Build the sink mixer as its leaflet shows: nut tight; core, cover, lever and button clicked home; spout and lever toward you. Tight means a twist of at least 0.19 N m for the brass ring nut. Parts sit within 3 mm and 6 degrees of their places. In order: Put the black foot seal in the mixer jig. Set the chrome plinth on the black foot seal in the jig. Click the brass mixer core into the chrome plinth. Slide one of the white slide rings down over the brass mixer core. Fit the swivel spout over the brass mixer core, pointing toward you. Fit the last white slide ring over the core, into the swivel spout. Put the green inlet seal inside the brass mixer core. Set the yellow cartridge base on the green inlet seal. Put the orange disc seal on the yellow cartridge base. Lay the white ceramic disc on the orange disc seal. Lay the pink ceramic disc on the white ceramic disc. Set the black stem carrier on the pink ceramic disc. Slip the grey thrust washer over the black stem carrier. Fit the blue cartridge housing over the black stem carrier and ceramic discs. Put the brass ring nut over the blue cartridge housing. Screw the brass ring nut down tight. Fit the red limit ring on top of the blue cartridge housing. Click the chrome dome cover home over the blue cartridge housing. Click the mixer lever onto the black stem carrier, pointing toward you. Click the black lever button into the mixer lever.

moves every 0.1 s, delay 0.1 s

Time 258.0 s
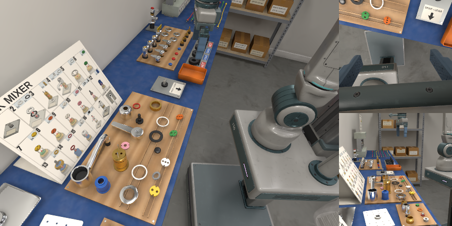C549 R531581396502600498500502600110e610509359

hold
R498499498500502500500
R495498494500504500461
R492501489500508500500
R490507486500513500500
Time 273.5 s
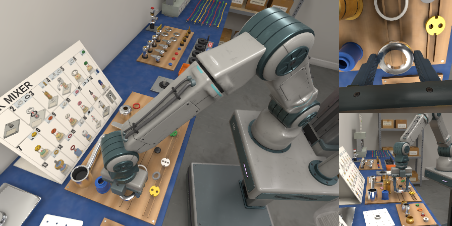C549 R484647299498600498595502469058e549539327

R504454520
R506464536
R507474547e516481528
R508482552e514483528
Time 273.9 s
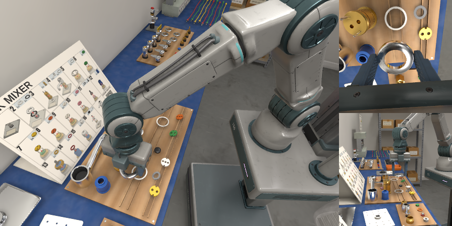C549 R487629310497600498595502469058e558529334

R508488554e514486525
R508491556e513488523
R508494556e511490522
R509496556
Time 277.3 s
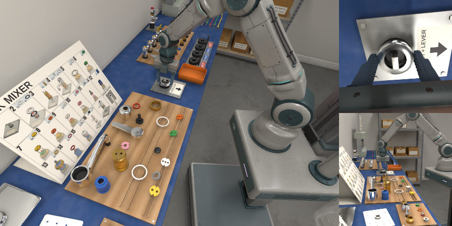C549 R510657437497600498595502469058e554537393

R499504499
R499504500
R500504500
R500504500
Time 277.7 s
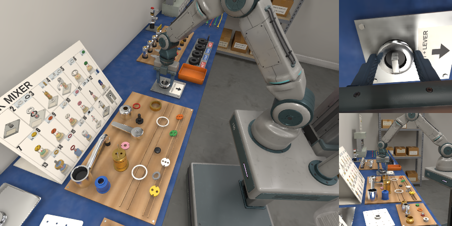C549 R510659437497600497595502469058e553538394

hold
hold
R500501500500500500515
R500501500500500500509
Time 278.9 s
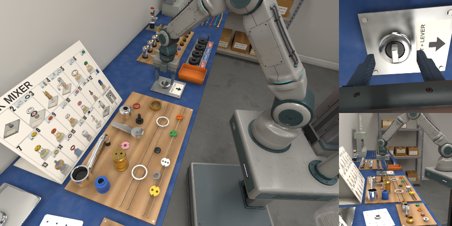C549 R508650432497600497596502471066e557532388

R487476456500495499500
R486480454500495499500
R486482453500495500500
R486483453500494500500
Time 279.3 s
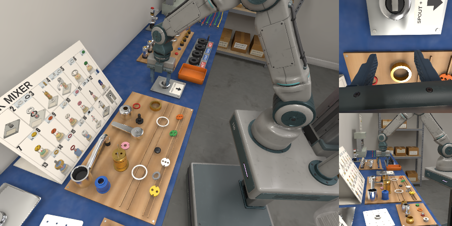C549 R503641416498600497597502477059e559528379

R486484452500494500500
R485486451500494500500
R486487450500495500500
R486487451500495500500
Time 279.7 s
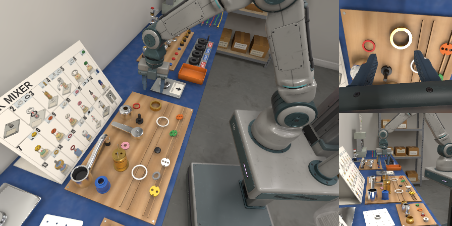C549 R496634395498600497599502486059e561524369

R485487451500494500500
R485488451500494499500
R485490450500494500500
R485491449500495500500
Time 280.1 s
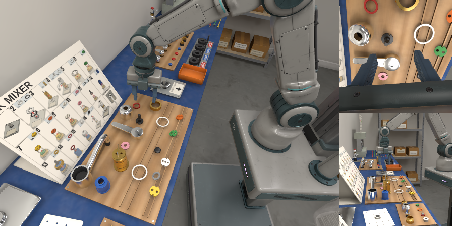C549 R490629374498600498600502494059e561523361

R485492450500495500500
R485493450500494500500
R486494450499494500500e491507487
R486496451500494500500
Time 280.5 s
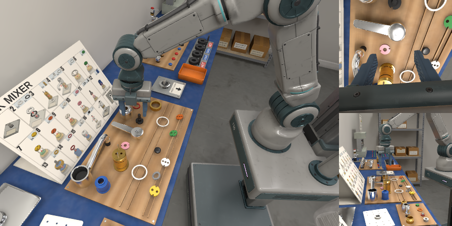C549 R482625350499600498600502503059e557526352

R485499453500495500500
R486504455500495500500
R489508463500496500500
R493512477
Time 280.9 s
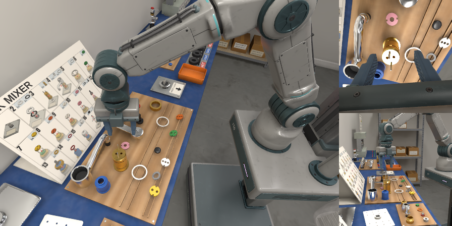C549 R476625331499600498599501511059e552531344

R496513489
R498510497
R500507499
hold
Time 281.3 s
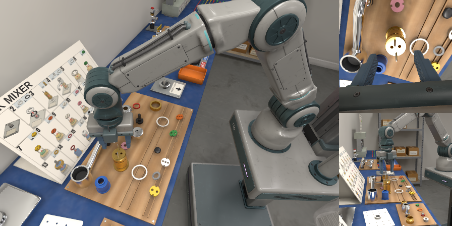C549 R474630326499600498599501512059e549533343

hold
hold
R500508501
R500518501499499500500
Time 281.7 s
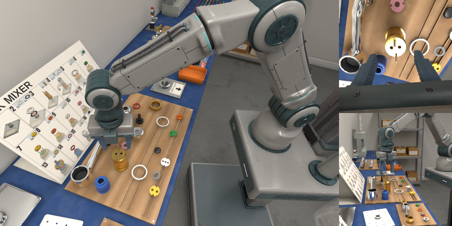C549 R474631326499600498599501512059e549533343

R500525501
R501527500
R501527500
R500525500
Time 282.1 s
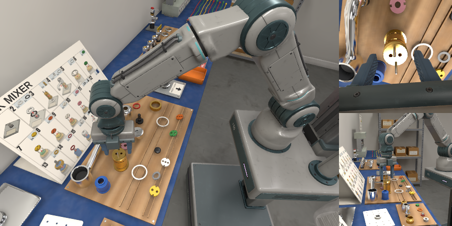C549 R474640326499600497599501513059e546536342

R500519500
R500513500
R500508500
R500505500
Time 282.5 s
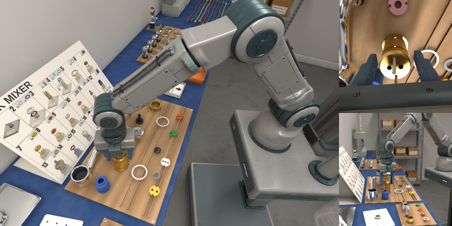C549 R474649326499600497599501513059e543540341

R500503500
hold
hold
R500500501500500500477
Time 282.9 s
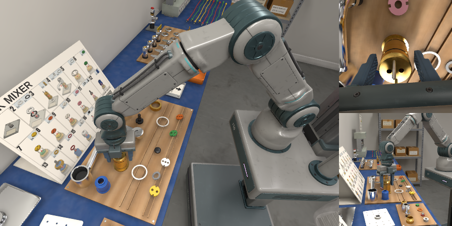C549 R474650326499600497599501513059e542541341

hold
hold
hold
R500498500
R500491500
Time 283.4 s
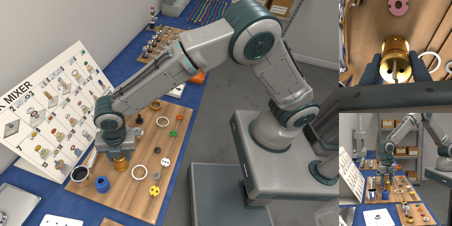C549 R474650326499600497599501513044e542541341

R500481501500500501490
R502467505500501501500
R505457513500502500500
R508457526500503500500
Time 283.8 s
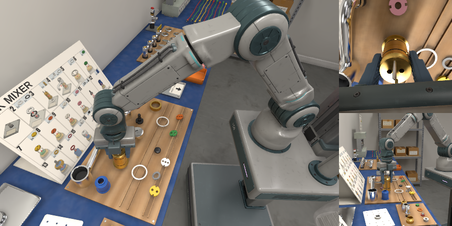C549 R475641328499600497599502512044e548535343

R511463537500505500500
R513471545500506500500
R515478549500505500500
R515484552500505500500
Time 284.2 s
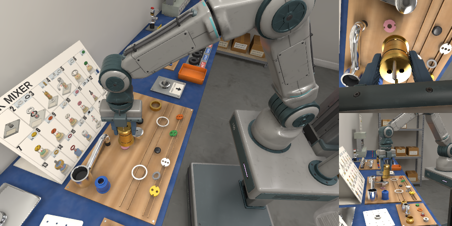C549 R479628341498600497600502506044e555528349

R515487552500506500500
R515490552500506500500
R515493552501506500500
R515496552501506499500
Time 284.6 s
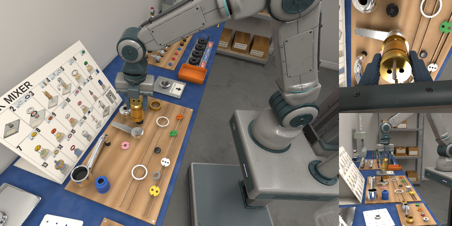C549 R486623363498600497600502497044e562523357

R515497553500506499500e507497520
R516499553500505500500e506497521
R516500553500505500500
R516502551500506500500
